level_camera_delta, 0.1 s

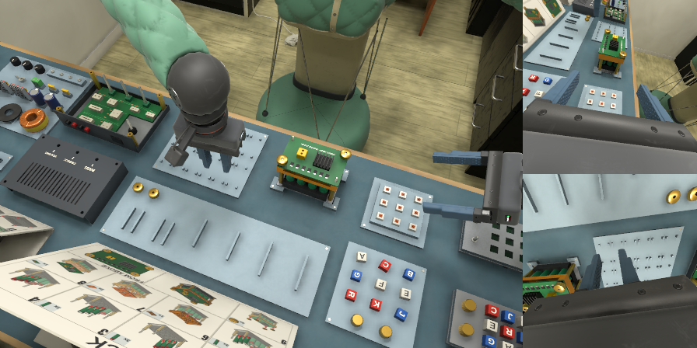R -93 599 385, 1 100 0, -96 1 28, 29. L 292 562 319, -85 41 34, 37 0 93, 96. Base. Camera 698, -1 86 52, 100 1 0

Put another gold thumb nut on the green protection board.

R455508495500463501500 L500500500
